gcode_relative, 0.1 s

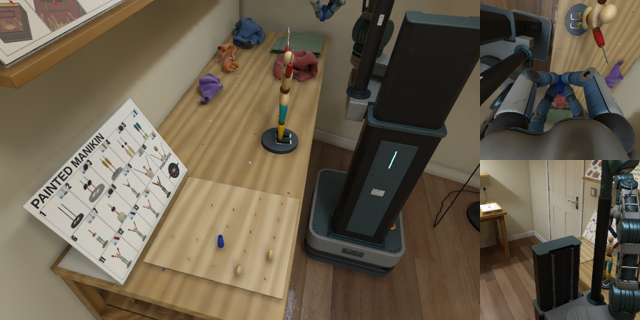R -126 338 438, 6 1 -100, 55 84 4, 13, tips 0 -16 158, 17 0 157, 0 15 158, -15 0 158. Base. Camera -1172 293 758, 70 21 -68, 29 -96 0

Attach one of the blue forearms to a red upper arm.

G91 G1 X-0.4 Y1.4 Z0.6 A-0.2 B0.5 C0.0 S0.0
